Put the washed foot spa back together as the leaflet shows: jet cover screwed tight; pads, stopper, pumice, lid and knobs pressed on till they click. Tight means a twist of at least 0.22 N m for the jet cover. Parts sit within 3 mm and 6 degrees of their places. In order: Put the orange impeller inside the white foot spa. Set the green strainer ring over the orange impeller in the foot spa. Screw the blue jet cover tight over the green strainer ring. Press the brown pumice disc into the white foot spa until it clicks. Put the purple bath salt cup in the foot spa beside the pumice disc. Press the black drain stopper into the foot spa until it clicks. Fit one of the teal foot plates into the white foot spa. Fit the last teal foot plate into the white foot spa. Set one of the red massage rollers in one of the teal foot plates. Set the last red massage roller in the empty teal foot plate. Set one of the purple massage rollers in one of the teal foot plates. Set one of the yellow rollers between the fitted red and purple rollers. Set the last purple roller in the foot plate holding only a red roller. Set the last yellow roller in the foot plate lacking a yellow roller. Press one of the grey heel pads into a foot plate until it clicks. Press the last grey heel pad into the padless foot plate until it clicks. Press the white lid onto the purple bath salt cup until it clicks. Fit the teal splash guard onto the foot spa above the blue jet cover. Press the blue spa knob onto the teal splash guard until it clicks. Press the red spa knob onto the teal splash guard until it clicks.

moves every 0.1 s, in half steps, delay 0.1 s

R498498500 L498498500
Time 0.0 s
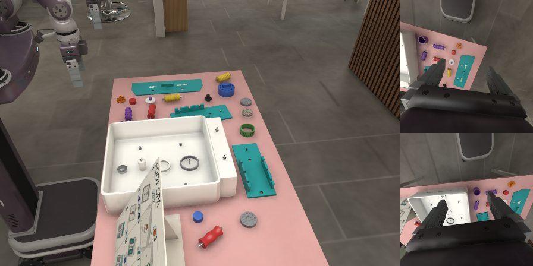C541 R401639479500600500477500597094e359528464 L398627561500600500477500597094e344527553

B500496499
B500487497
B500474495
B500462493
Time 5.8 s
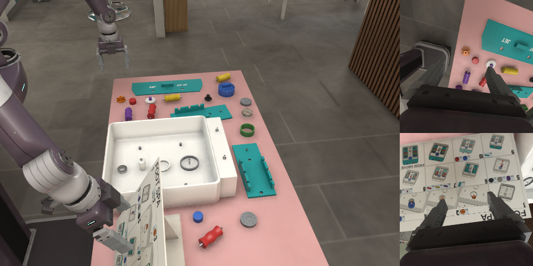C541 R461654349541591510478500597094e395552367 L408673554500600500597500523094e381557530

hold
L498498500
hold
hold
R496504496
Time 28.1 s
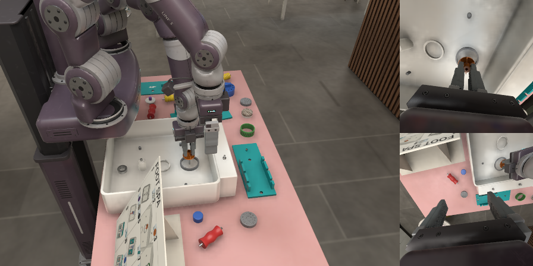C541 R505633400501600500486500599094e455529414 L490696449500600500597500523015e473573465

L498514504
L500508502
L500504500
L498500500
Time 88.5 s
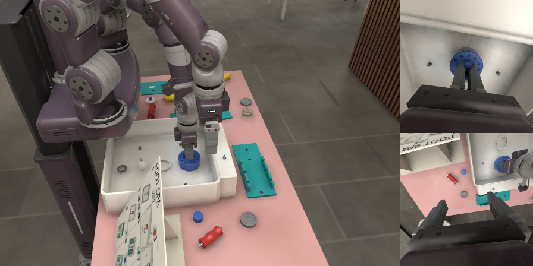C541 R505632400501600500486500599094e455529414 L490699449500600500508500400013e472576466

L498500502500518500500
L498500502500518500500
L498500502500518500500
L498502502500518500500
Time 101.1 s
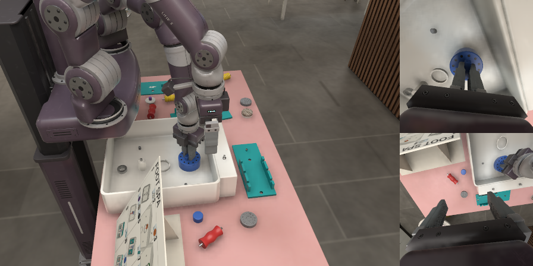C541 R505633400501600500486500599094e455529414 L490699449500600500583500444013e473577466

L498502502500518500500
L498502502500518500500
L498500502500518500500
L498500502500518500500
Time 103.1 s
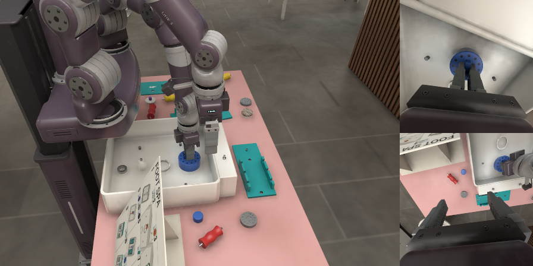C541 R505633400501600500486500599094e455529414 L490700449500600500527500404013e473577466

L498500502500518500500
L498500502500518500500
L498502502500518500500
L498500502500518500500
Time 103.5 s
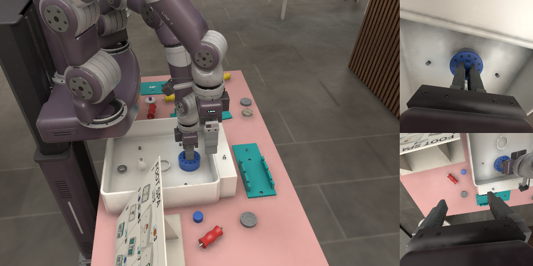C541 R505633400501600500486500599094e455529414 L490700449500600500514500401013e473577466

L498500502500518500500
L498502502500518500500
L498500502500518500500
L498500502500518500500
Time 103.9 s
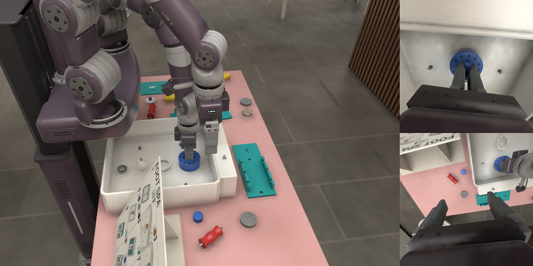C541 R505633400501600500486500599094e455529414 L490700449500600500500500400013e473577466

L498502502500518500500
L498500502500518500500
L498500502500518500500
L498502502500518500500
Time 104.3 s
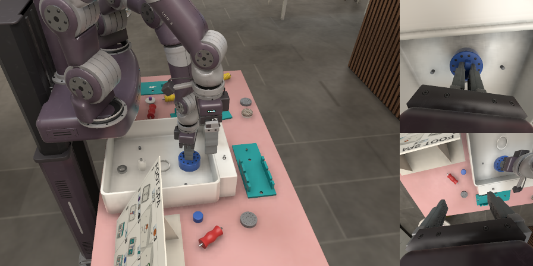C541 R505633400501600500486500599094e455529414 L490700449500600500486500401013e473577466

L498500502500518500500
L498500502500518500500
L498502502500518500500
L498500502500518500500
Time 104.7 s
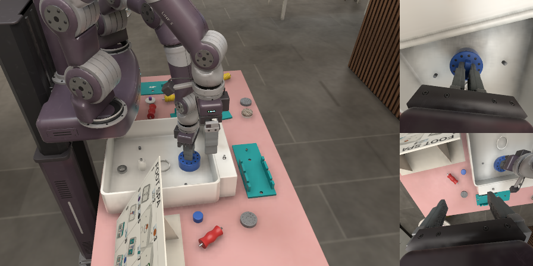C541 R505633400501600500486500599094e455529414 L490700449500600500474500404013e473577466

L498500502500518500500
L498500502500518500500
L498502504500516500500
hold
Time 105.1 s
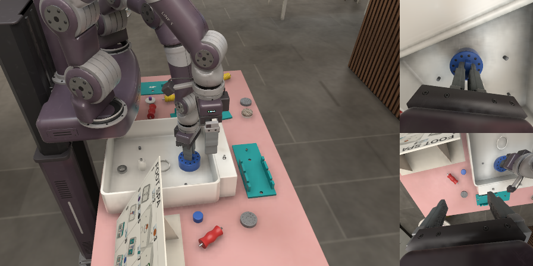C541 R505633400501600500486500599094e455529414 L490700449500600500459500409013e473577466

L498500502500502500500
hold
hold
hold
L498498502500500500540
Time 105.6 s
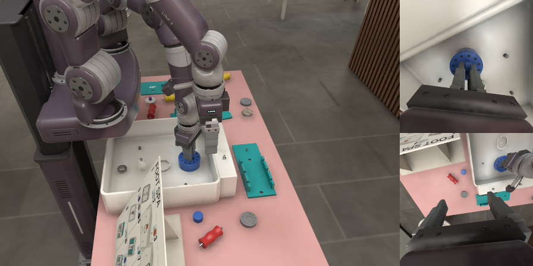C541 R505633400501600500486500599094e455529414 L490700449500600500457500410013e473577466

L498498502500500500540
L500498500500500500531
hold
hold
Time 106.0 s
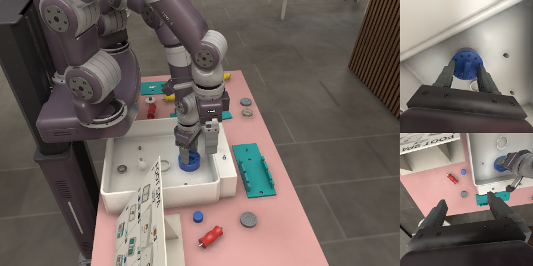C541 R505632400501600500486500599094e455529414 L490700449500600500457500410053e473577466

hold
hold
hold
L498498502
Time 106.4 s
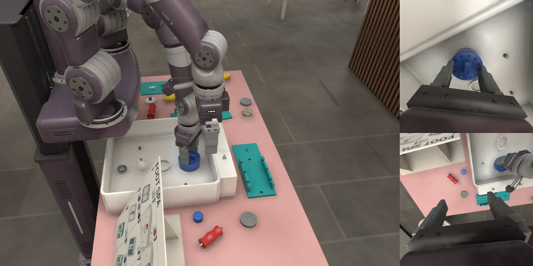C541 R505633400501600500486500599094e455529414 L490700449500600500457500410058e473577466

L496496502
L496494502
hold
L498498502500490500500
L498500502500472500500
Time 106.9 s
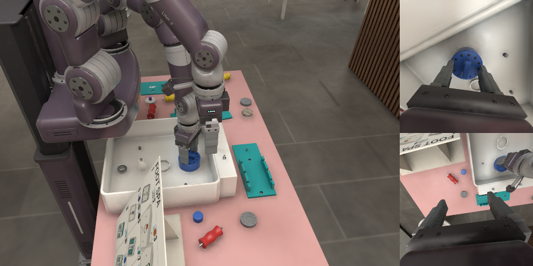C541 R505633400501600500486500599094e455529414 L490699449500600500458500409058e473576466

L498500502500448500500
L498498502500426500500
L498498502500412500500
L498498502500406500500
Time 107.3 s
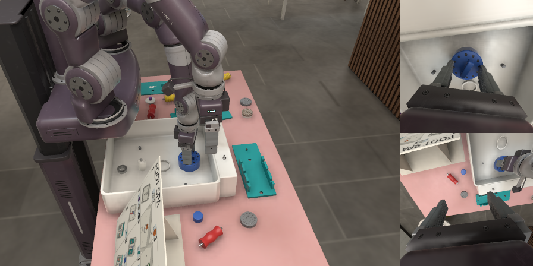C541 R505633400501600500486500599094e455529414 L490699449500600500502500400058e473576466

L498498500500402500500
L498500500500400500500
L498500502500402500500
L498498502500402500500
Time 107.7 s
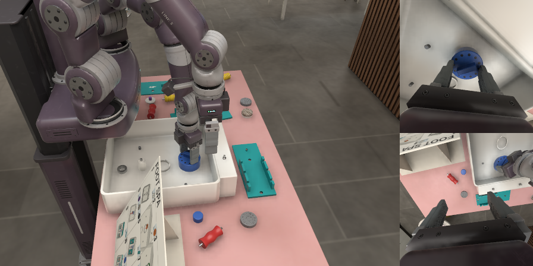C541 R505633400501600500486500599094e455529414 L490699449500600500570500429058e473576466

L498498502500400500500
L498498500500400500500
L498498500500402500500
L498498502500402500500
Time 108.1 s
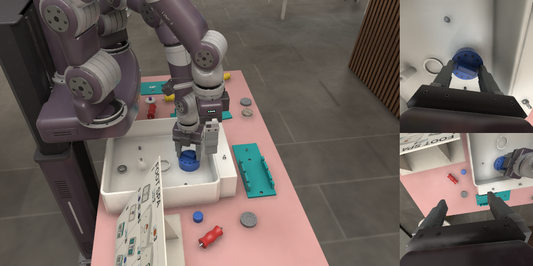C541 R505633400501600500486500599094e455529414 L490699449500600500600500498058e473576466

L498498502500402500500
L500498502500406500500
L500498500500416500500
L498498500500428500500
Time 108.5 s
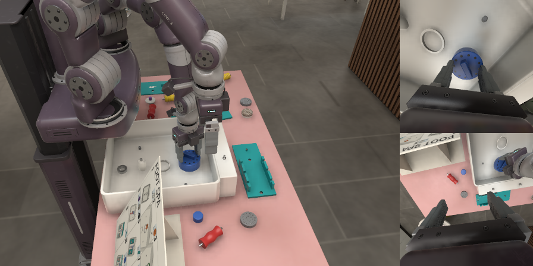C541 R505633400501600500486500599094e455529414 L490699449500600500576500565058e473576466

L498498502500444500500
L498498502500460500500
L498500502500476500472
L498504502
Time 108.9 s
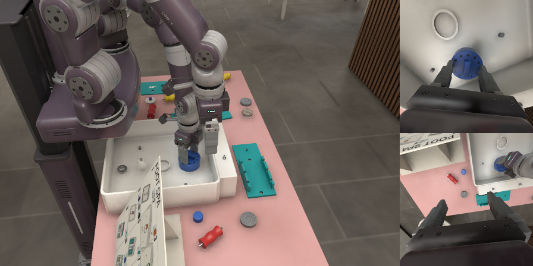C541 R505633400501600500486500599094e455529414 L490699449500600500545500589057e473576466

L498504502
hold
hold
hold
hold
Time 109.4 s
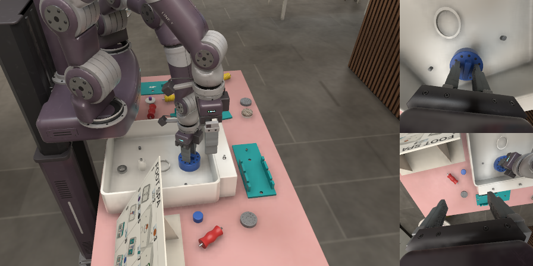C541 R505633400501600500486500599094e455529414 L490700449500600500543500590030e473577466

L500498502500500500470
hold
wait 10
L498500500500502500500
L498500500500508500500
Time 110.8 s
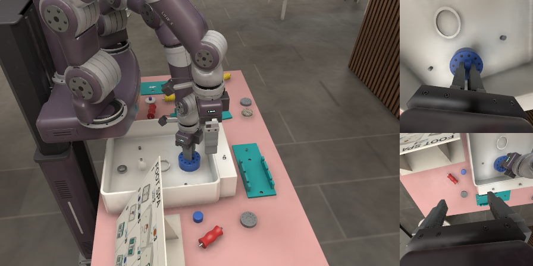C541 R505633400501600500486500599094e455529414 L490700450500600501544500590013e473577466

L498502500500514500500
L498502500500514500500
L498502500500514500500
L498502500500514500500
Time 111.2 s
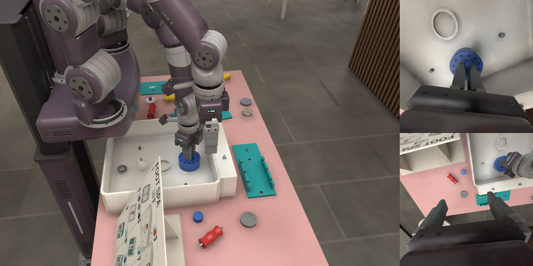C541 R505633400501600500486500599094e455529414 L490700450500600501551499586013e473577465

L498500500500514500500
L498500500500514500500
L498500500500514500500
L498502500500514500500
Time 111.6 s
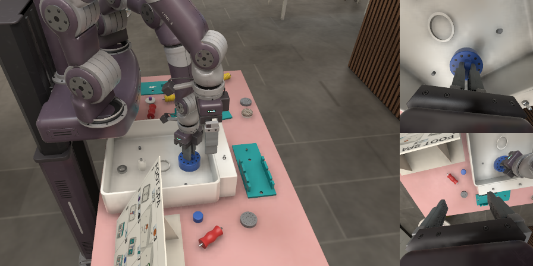C541 R505633400501600500486500599094e455529414 L490700450500600501560499580013e473577465

L498502500500514500500
L498500500500516500500
L498500500500516500500
L498502500500516500500
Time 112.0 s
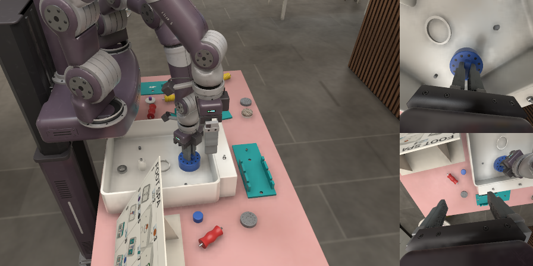C541 R505633400501600500486500599094e455529414 L490700450500600501568500573013e473577465

L498502500500512500500
L498500500500508500500
L498500500500508500500
L498502500500508500500
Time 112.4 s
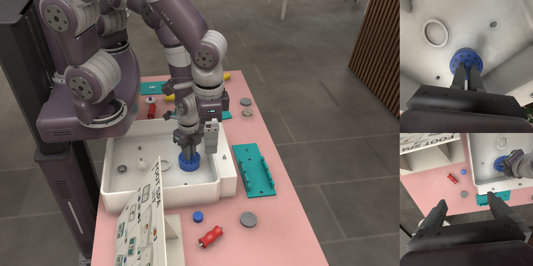C541 R505633400501600500486500599094e455529414 L490700450500600501573500568013e473577465

hold
L498500500500506500500
L498500500500508500500
hold
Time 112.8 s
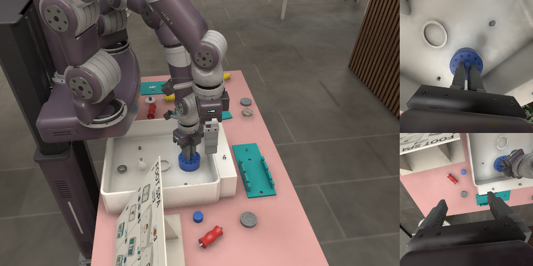C541 R505633400501600500486500599094e455529414 L490700450500600501575500566013e473577465

L498502500500506500500
L498498502500500500500
hold
hold
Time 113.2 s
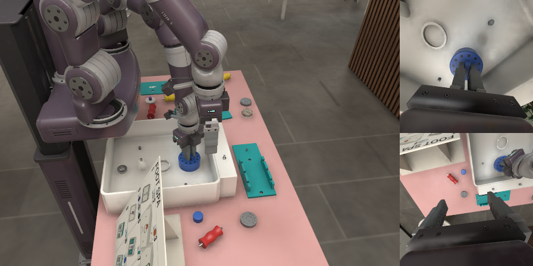C541 R505633400501600500486500599094e455529414 L490700450500600500576500564013e473577466

hold
hold
L498498502500500500500
L498498502500502500500
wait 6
L500498502500504500500
hold
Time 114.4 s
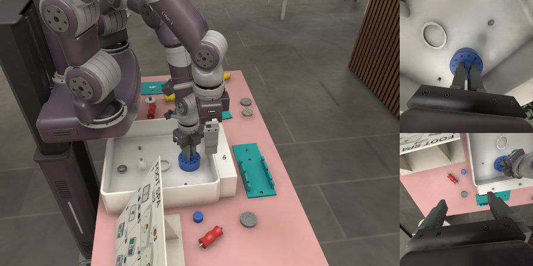C541 R505633400501600500486500599094e455529414 L490700450500600500577500564013e473577466

hold
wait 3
L500498502500502500521
hold
hold
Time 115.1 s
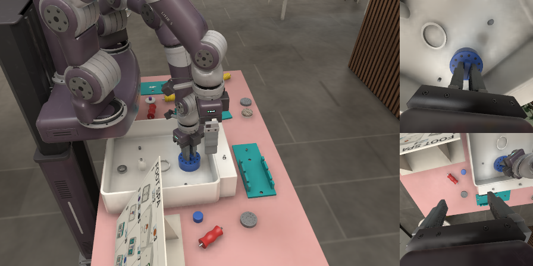C541 R505633400501600500486500599094e455529414 L490700450500600500577500563032e473577466

hold
hold
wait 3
R502500504500504500500 L498492500
R510504506500508500460 L498484500
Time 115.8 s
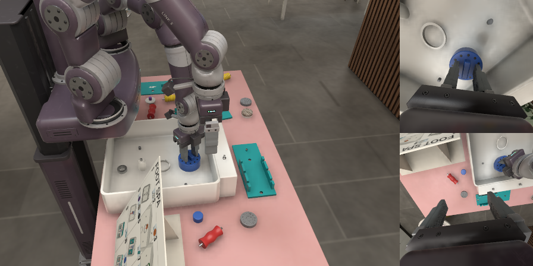C541 R505633400501600500487500599094e455529414 L490700450500600501578500563034e473576466

R520510512500514500460 L500474502
R528516516500520500460 L500464504500500500534
R536520519500526500475 L502452510
R540522521500530498500 L504444518
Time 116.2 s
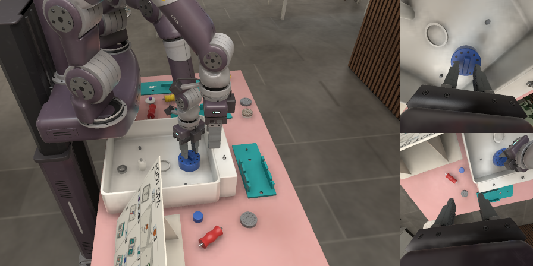C541 R510636402500600500499500600032e462531414 L491693450500600500578500563051e471569468

R542522523500532498500 L510444528
R542524525500532498500 L515448540
R540524523500532498500 L527460550500498500500
R540522521500532500500 L537470559500496500500
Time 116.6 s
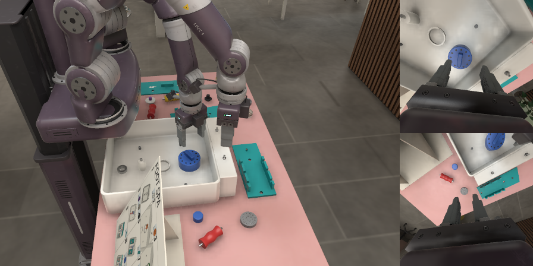C541 R519641406500600500521500598030e470535414 L493682455500600500578500563068e471562474

R544522521500532500500 L543484565502494500500
R544524521500532498500 L547496565502492500500
R544524523500530498500 L549500565502492500500
R544524523500532498500 L547498567502492498500
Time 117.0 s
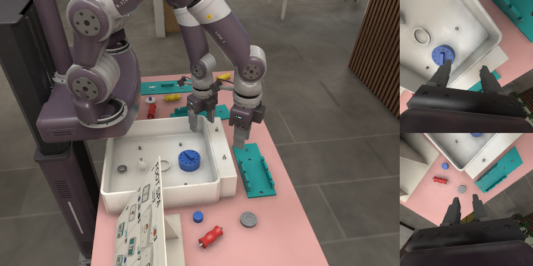C541 R530647411499600499547501588030e482542416 L504679471500600500574500567068e477559486

R542524523500532498500 L547500569500492498500
R540528527500532498500 L551500569500492500500
R533530533500532498500 L549500567502492500500
R531532539500532498500 L549500567502492498500
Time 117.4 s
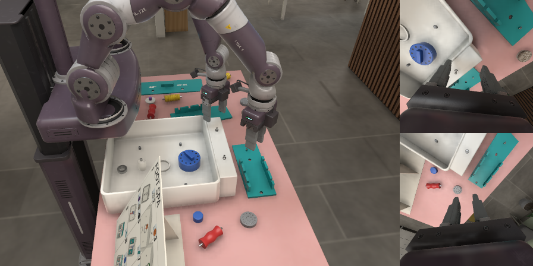C541 R539654417499600499567501574030e490549419 L515679485499600500570501571068e483561496

R529534545500532498500 L547502567502492498500
R527534546500532498500 L551500567500492498500
R527534548502532498500 L551500567500492498500
R527536550502532498500 L549502567502494500500
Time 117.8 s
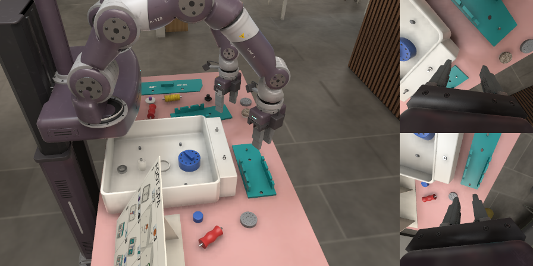C541 R546661426499600499583501555030e497557424 L526679500500600499566500575068e488564506

R525540548500532498500 L549502563502494500500
R525540544500530498500 L547504559500492498500
R525540544500530498500 L541508551500494498500
R523540544500530498500 L535514541502496498500
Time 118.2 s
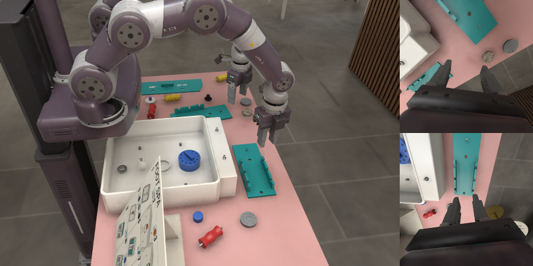C541 R552670436499600499593501536030e501565429 L536680512499600499562501578068e491569512

R521540536502526498500 L527524532
R516540528502520498500 L522530526500498498500
R508542518500512498500 L518536524
R504544510500506498500 L518540522
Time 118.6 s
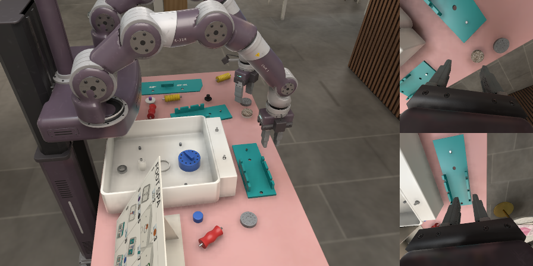C541 R557680444499600500599501516030e507577434 L543686520500600500560500580068e496579518

R502548504 L516542520
R500550502 L514542516
R498542500 L514536514
R496534498 L510528512
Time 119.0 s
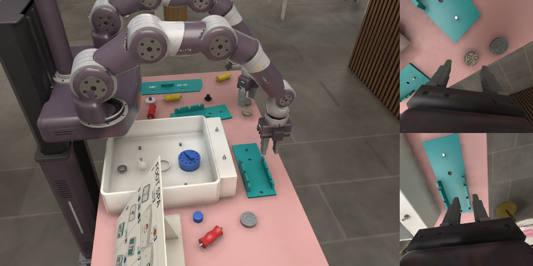C541 R558690445499600499599501514030e508584435 L547694524500600500560500580068e498587520

R496524498 L506518510
R496514498 L502508506
R498504498
hold
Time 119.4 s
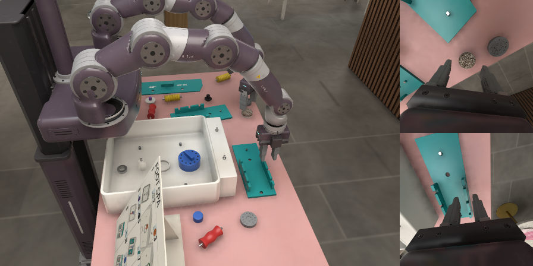C541 R557696445499600500599501515030e509589435 L549699526500600500560500580068e499593521

L498498500
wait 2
R498502500 L498500500
R498508500 L500504498
R496512498 L500510500
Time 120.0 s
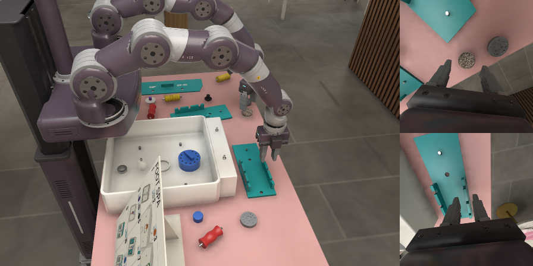C541 R557697445500600500599501515030e510590435 L549700526500600500560500580068e499594521

R496516496 L498516502
R498522496 L498520502
R498526498502500500500 L498524500
R498526500 L498522500502498500500
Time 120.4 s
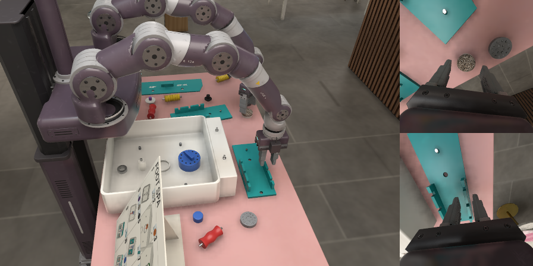C541 R557703444499600500599501515030e510594435 L549705527500600500560500580068e500598521

R498524500 L498520500
R496522500500500498500 L500518500
R498518500 L500516500
R498514500 L498512500
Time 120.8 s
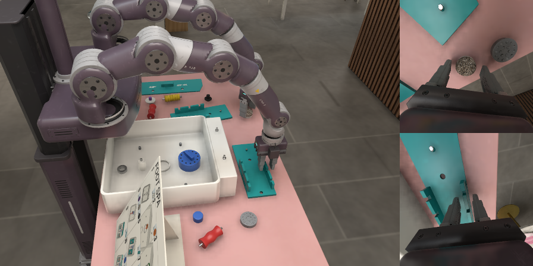C541 R557708445500600500599500515030e511599435 L549710527500600501560500580068e500603521

R498510500 L498508500
R498504500 L498506500
R498502500
hold
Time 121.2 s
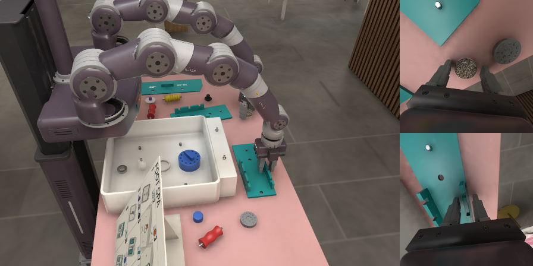C541 R557710445500600500599500515030e511601435 L549711527500600501560500580068e500605521

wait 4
L496498498
hold
hold
hold
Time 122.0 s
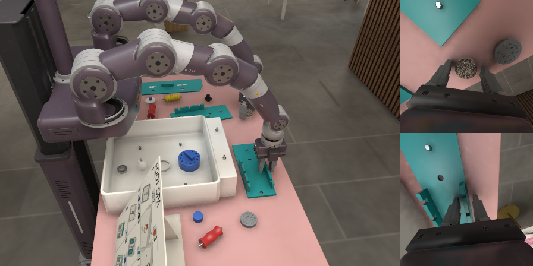C541 R557710445500600500599500515030e511601435 L549711527500600501560499580068e500605521

R496498500500500500470 L498498500500500500460
L496498498500500500460
L496498498500500500460
L498498498500500500490
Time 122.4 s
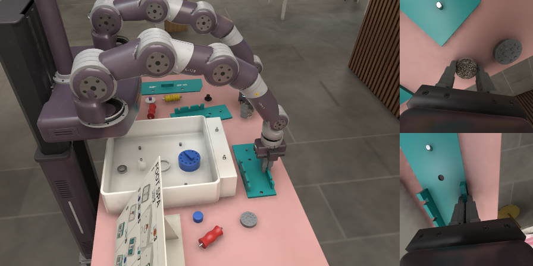C541 R557710445500600500599500515008e511601435 L549711526500600501560500580046e500605521

L498498500500500500490
L498498500500500500490
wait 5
R496494500 L498496500
R496490500 L498492500
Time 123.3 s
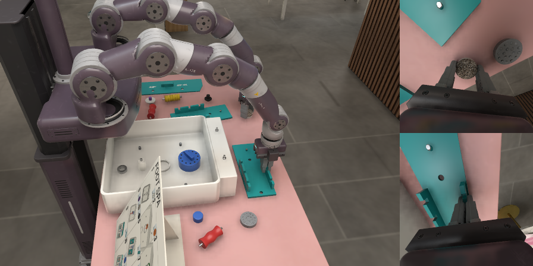C541 R557710445500600500599500515008e510601435 L549711526500600501560500580046e500605521

R498482500 L498486500
R498474500 L496480500
R496468500 L498474500
R498464500 L498470500
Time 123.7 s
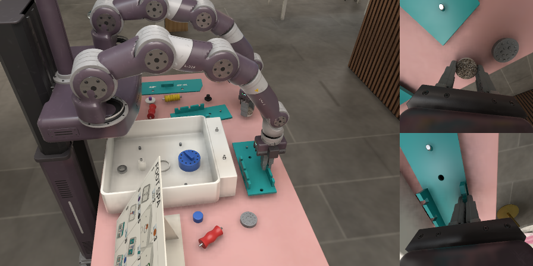C541 R557705445500600501599500515008e510596435 L549707526500600501560500580046e500601521

R498458500 L498466500
R496452500 L496462500
R494444502 L496456500
R494440502 L496454500
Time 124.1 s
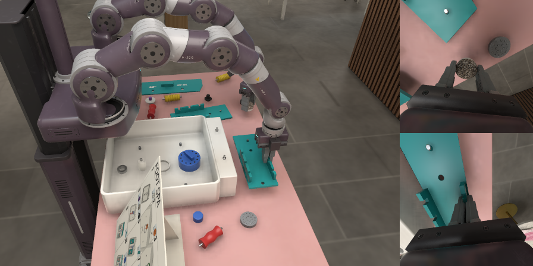C541 R556695445500600501599499515008e509587435 L549699526500600501560499580046e499593521

R496436500 L498452500
R498434498 L498448498
R500432496 L498446498
R502432498 L500448500
